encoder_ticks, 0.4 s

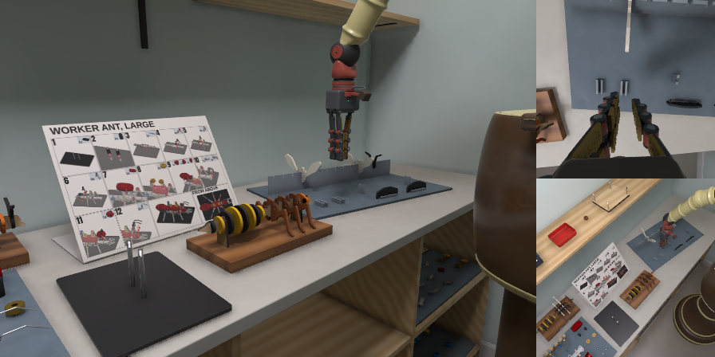R joints -25 18 45 85 1 32 9, 525 239 157, 0 1 -100, 27 -96 -1, 20. Torso joints 352. Base. Camera -431 849 338, 90 -36 -23, -37 -93 0
1758,2250,2557,3014,2058,2415,2149,20,352,0,0,2048

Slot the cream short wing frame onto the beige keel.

1859,2298,2533,2961,2041,2445,2078,20,352,0,0,2048
